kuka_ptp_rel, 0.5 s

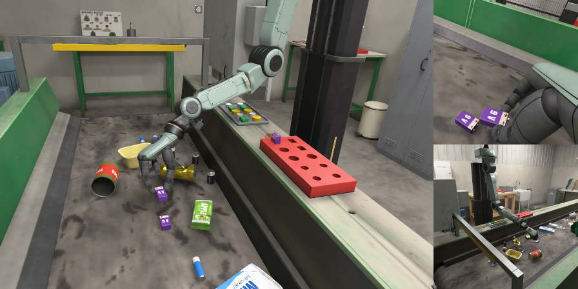R joints -17 7 67 25 -32 -2, 582 248 82, 0 39 -92, 98 17 7, 12, tips 21 34 148, 21 74 150, 9 54 76, -14 52 67. Torso joints 791. Base. Camera 681 1051 590, -30 -86 -41, -95 30 5

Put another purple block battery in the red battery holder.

PTP_REL {A1 -8.35, A2 -6.63, A3 16.79, A4 -13.85, A5 -7.37, A6 1.47}
GRIP(0.0)
SET_thumb({thumb_x 0.6, thumb_y 9.6, thumb_z -2.8})
SET_index({index_x 1.8, index_y -7.6, index_z -2.6})
